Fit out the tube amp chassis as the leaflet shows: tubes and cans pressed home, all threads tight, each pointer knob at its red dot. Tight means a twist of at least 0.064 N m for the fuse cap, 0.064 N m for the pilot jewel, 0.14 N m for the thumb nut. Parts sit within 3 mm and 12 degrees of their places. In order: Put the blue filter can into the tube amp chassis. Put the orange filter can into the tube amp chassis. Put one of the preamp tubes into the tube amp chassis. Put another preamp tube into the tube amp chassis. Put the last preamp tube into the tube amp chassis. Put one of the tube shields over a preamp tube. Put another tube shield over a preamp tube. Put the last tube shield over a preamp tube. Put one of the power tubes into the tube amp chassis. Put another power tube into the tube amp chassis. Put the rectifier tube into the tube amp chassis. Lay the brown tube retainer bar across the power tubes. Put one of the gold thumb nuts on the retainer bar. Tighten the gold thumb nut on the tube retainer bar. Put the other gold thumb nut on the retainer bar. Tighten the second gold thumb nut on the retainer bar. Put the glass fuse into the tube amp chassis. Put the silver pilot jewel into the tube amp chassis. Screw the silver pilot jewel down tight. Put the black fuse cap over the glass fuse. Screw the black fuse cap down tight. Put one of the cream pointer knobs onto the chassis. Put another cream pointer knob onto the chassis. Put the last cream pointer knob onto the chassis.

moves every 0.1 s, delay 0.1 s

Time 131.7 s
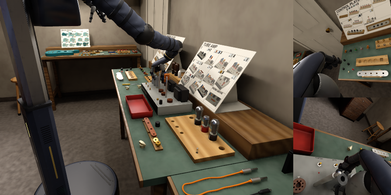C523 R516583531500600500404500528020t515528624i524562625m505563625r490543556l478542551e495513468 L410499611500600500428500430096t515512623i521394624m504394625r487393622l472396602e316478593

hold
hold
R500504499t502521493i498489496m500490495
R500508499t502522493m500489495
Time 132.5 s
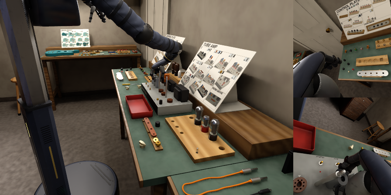C523 R516585531500600501404500528019t515528624i524562625m505562624r490543556l478542551e495513470 L409499611500600500428500430096t515512623i521394624m504394625r487393622l472396602e316478593

R500501500
R500498500t501517495i498492498m500492497
R501498500t500506498i499497499m500497499
Rt500499500i500501500m500501500
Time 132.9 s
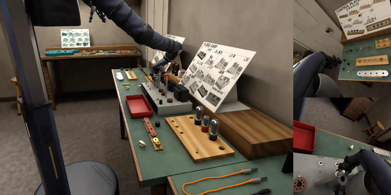C523 R516585531500600500404500528020t515528624i524562625m505563625r490543556l478542551e495514469 L410499611500600500428500430096t515512623i521394624m504394625r487393622l472396602e316478593

Rt500498500i500502500m500502500
Rt500497500i500503500m500503500
Rt500496500i500503500m500503500
Rt500494500i500508500m500507500r500498504l500498504
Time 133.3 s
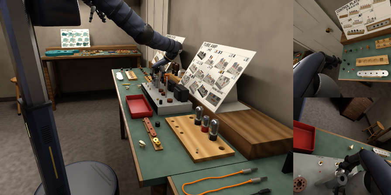C523 R516585531500600500404500528026t515525624i524566625m505566625r490543556l478542551e495513469 L410499611500600500428500430096t515512623i521394624m504394625r487393622l472396602e316478593

Rt500496500l500499503
Ri499505500m501504500r500498507l501498506
Rr500500504l500499503
R499499499r500500504l500500503
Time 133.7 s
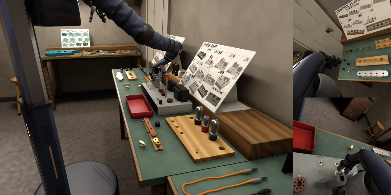C523 R516585531500600500404500528037t515521624i524573625m506572625r490541561l479540555e495513469 L410499611500600500428500430096t515512623i521394624m504394625r487393622l472396602e316478593

R500492499m500501500l500500502
R500485499r500500502
R500481500r500500502
R500483500l500500501
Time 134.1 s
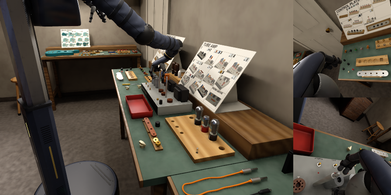C523 R516580530500600500404500528037t515521624i524573625m506573625r490541564l478540558e496514467 L410499611500600500428500430096t515512623i521394624m504394625r487393622l472396602e316478593

R500489500r500499501
hold
hold
Rl501499501
R501497500
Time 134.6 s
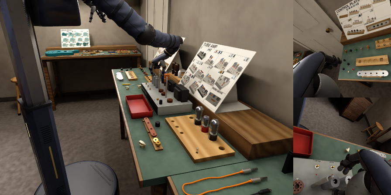C523 R516577530500600500404500528037t515521624i524573625m506573625r490540566l478540559e497513465 L410499611500600500428500430096t515512623i521394624m504394625r487393622l472396602e316478593

R501485499500501500500
R502472495500504500500
R506467483500514500500
R512469471500525500500t500499500i500501500
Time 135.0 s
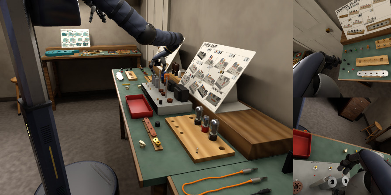C523 R516571530500600500405500530037t515521624i524573625m506573625r490540566l479539560e498513462 L410499611500600500428500430096t515512623i521394624m504394625r487393622l472396602e316478593

R516482463500531501500e500505441
R517496460500534501500m500501500
R517505459500536501500
R517507459500536500500m500501500
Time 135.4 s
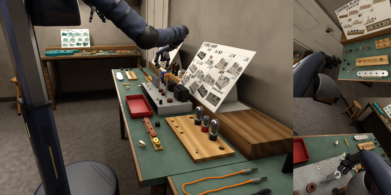C523 R523562516500600500426500567039t515520624i524574625m506573625r490540566l479539560e498515439 L410499611500600500428500430096t515512623i521394624m504394625r487393622l472396602e316478593

R517507459500535500500
R517506459500535500500t500499500i500501500m500501500
R517506459500535500500
R517507459500535500500
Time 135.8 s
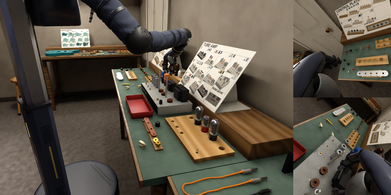C523 R530565498500600500470500595039t515520624i524574625m506574625r490540566l479539560e491516416 L410499611500600500428500430096t515512623i521394624m504394625r487393622l472396602e316478593

R517507459500535500500
R517507460500536500500t500499500i500501500m500501500e474498469
R516507460500536500500e473501475
R515507460499535500500t500499500e473503480
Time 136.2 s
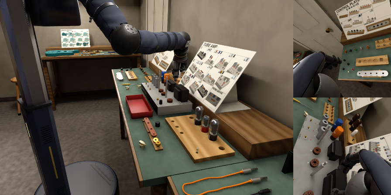C523 R538568481500600500522500597041t515519624i524575625m506575625r490540566l479539560e481514400 L410499611500600500428500430096t515512623i521394624m504394625r487393622l472396602e316478593

R516507460499535500500e473507487
R517508460499535500500t500499500i500501500m500501500e472512494
R517507459499535500500
R516507459499536500500t500499500
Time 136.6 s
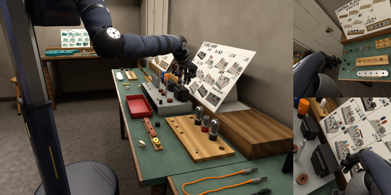C523 R545571464500600501568500573043t515518624i524576625m506576625r490540566l479539560e469517393 L410499611500600500428500430096t515512623i521394624m504394625r487393622l472396602e316478593

R516507460499536500500
R517508460499536500500t500499500i500501500
R518508460499535500500
R517509462499534500500
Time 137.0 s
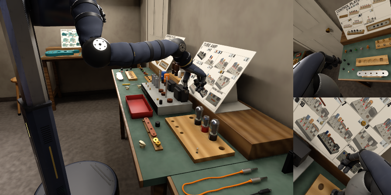C523 R552573446500600501596500529044t515517624i524577625m506577625r490540566l479539560e460524397 L410499611500600500428500430096t515512623i521394624m504394625r487393622l472396602e316478593

R511514473499525500500
R506518485499514500500
R502514495499506501500
hold
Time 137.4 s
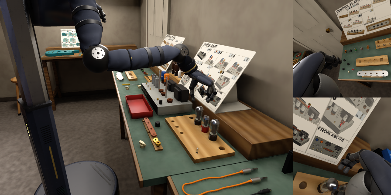C523 R558578433500600500600500493045t515517624i524577625m506577625r490540566l479539560e458529404 L410499611500600500428500430096t515512623i521394624m504394625r487393622l472396602e316478593

R500501501500500500500
hold
hold
R498509499
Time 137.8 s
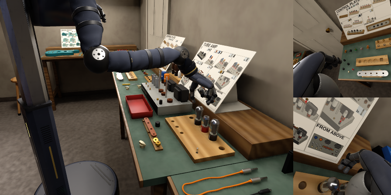C523 R558580433500600500600500491045t515517624i524577625m506577625r490540566l479539560e458530405 L410499611500600500428500430096t515512623i521394624m504394625r487393622l472396602e316478593

R497518498
R497522498
R499520500
R500512500
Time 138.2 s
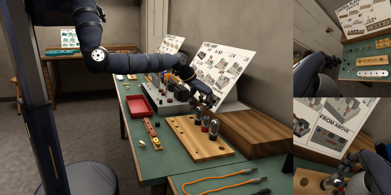C523 R557587433500600500600500491045t515517624i524577625m506577625r490540566l479539560e457531406 L410499611500600500428500430096t515512623i521394624m504394625r487393622l472396602e316478593

R500504500
hold
Rt500504500i500496500m500496500
Rt500505500i500495500m500495500
Ri500495500m500495500
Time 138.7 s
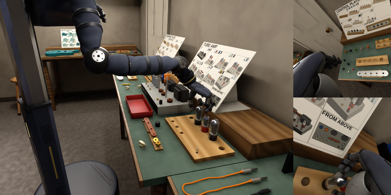C523 R557589433500600500600500491044t515517624i524577625m506576625r490540566l479539560e457531407 L410499611500600500428500430096t515512623i521394624m504394625r487393622l472396602e316478593

Rt500504500i500495500m500495500
Rt500503500i500495500m500495500
Rt500503500i500495500m500495500
Rt500503500i500495500m500495500
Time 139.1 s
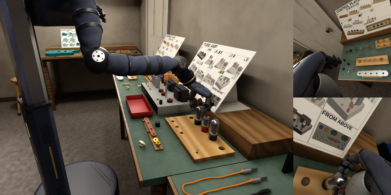C523 R557589433500600500600500491032t515523624i524570625m506569625r490540566l479539560e457531407 L410499611500600500428500430096t515512623i521394624m504394625r487393622l472396602e316478593

Rt500499500i500495500m500500499
Rt500501500i500499500m500499500
Rt501514497i499495498m500494498r500500499l500501499
Rt502527492i498490496m499488495r500500497l500500497
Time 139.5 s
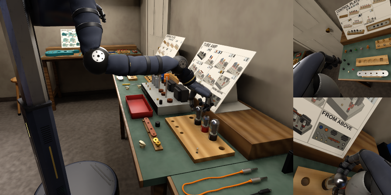C523 R557589433500600500600500491030t515522624i524566626m506568625r490540566l479539560e457531407 L410499611500600500428500430096t515512623i521394624m504394625r487393622l472396602e316478593

Rt502525493l501500497
Ri499488497m499487495r500500497l501500497
R500499500t502524493r500500497l501501497
R500495500
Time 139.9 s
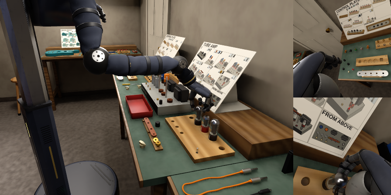C523 R557589433500600500600500491026t515525624i523566625m505566625r491540563l479539557e457531407 L410499611500600500428500430096t515512623i521394624m504394625r487393622l472396602e316478593

R500491500t502526492i498488496r500500497l500500498
R501489500m500487495r500500497l500500498
R500489500t502527491i498487496l500500498
R500488500m500486495r499501498l500501498
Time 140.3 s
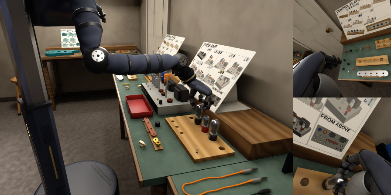C523 R557586433500600500600500491026t515525624i524565625m505566625r491540559l479540554e457531407 L410499611500600500428500430096t515512623i521394624m504394625r487393622l472396602e316478593

R500487501t503528491
R500491501t503529490m500485494r499501499l500501499
Ri498486496r500501499l500501499
Rt503530489i498486495
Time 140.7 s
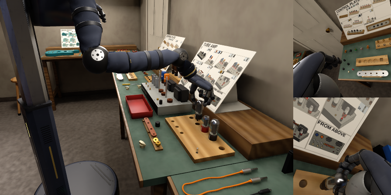C523 R557582433500600500600500491026t515525624i524565625m506566625r490541557l479541552e457530405 L410499611500600500428500430096t515512623i521394624m504394625r487393622l472396602e316478593

hold
R500498500t504531489i497485495m499484493r500501499
R499486501t504532488
R498471504i497484495m500483493r500501499
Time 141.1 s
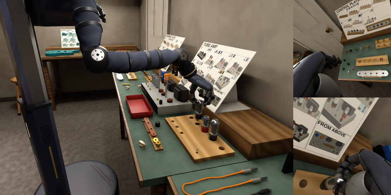C523 R557581433500600500600500491025t515525624i524565625m506566625r490542557l478542551e458530405 L410499611500600500428500430096t515512623i521394624m504394625r487393622l472396602e316478593

R494459513r500501499
R489456523
R484462535
R481471544500501500500
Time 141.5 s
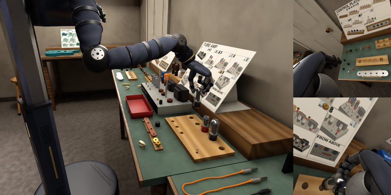C523 R554566438500600500600500491025t515525624i524565625m507566625r490543556l478542551e458529404 L410499611500600500428500430096t515512623i521394624m504394625r487393622l472396602e316478593

R479477548
R479480550
R478481550e511507525
R478481550500500501500e512506527
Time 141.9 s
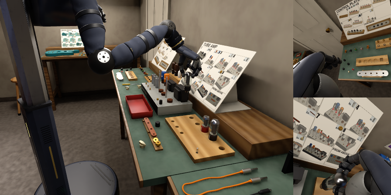C523 R546555458501600500599499490025t515525624i524565625m507566625r490543556l478542551e460533413 L410499611500600500428500430096t515512623i521394624m504394625r487393622l472396602e316478593

R478481549
R478481549
R478481549
R478481550
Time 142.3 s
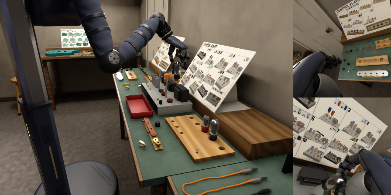C523 R536547479500600500599500490025t515525624i524565625m507566625r490543556l478542551e465536426 L410499611500600500428500430096t515512623i521394624m504394625r487393622l472396602e316478593

R478482550500501500500
R478485549
R479498545
R482513539e494502524
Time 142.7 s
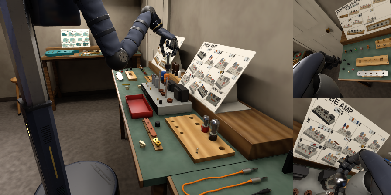C523 R526540500501600500599499489025t515525624i524565625m507566625r490543556l478542551e468536444 L410499611500600500428500430096t515512623i521394624m504394625r487393622l472396602e316478593

R489530524e489504506
R495541510e485506493
R499546501
R500545499
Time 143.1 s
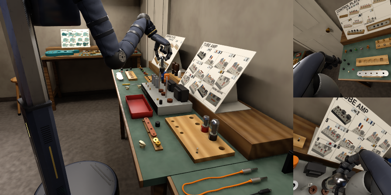C523 R521551512500600499599500489025t515525624i524565625m507566625r490543556l478542551e464538449 L410499611500600500428500430096t515512623i521394624m504394625r487393622l472396602e316478593

R500541500e494502486
R500534500e498500488
R500520499e499500493
R500507500
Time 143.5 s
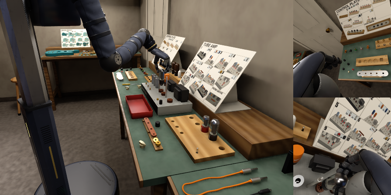C523 R521568512500600500599500489025t515525624i524565625m507566625r490543556l478542551e461539444 L410499611500600500428500430096t515512623i521394624m504394625r487393622l472396602e316478593

R500500500
hold
hold
hold
R499504500
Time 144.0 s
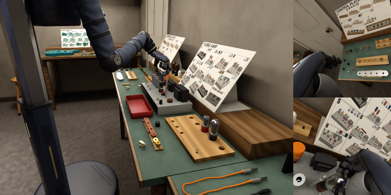C523 R521570512500600500599500489025t515525624i524565625m507566625r490543556l478542551e460539443 L410499611500600500428500430096t515512623i521394624m504394625r487393622l472396602e316478593

R498508500
R498509500
R499507500
R499507500
